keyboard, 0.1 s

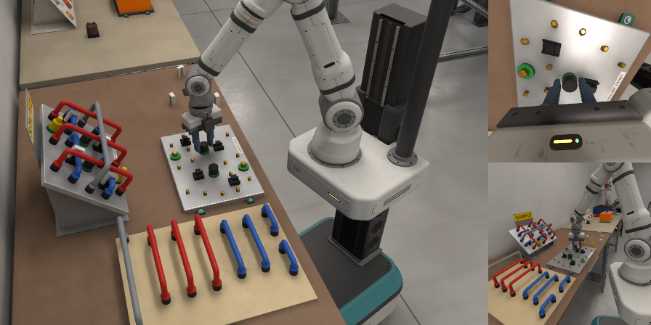R -124 942 1203, 1 100 0, 81 -1 59, 35. Base. Camera 978, 0 64 77, 100 0 0

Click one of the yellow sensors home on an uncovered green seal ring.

> r8 z7
